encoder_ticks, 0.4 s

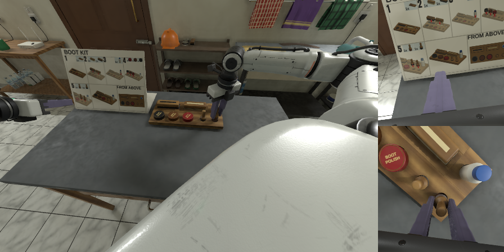R joints 104 86 -109 113 87 -82 38, 385 -435 860, 8 -1 -100, -19 -98 0, 29. L joints 74 20 -61 50 88 -45 -30, 769 65 954, 59 -60 -54, -71 -70 0, 0. Torso joints 312. Base. Head -40 49. Camera 130 -50 1278, 51 -42 -75, -64 -77 0
3237,3031,812,3338,3032,1113,2483,29,2887,2273,1359,2621,3050,1539,1710,0,312,0,0,2048,1593,2602

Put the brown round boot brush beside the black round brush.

3228,3032,807,3339,3026,1125,2483,24,2887,2273,1359,2621,3050,1539,1710,0,312,0,0,2048,1594,2602
